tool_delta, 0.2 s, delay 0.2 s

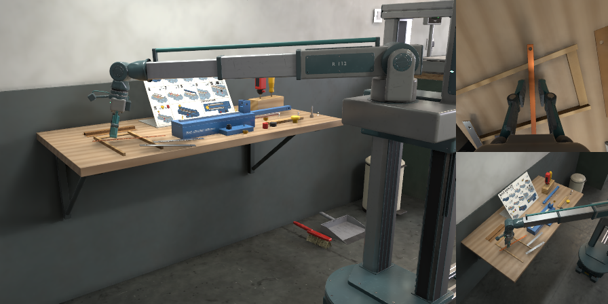R -431 368 1582, -20 98 -6, -28 0 96, 24. Base. Camera 1227, 0 27 96, 100 1 0

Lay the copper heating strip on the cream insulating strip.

R497500511 B500500500
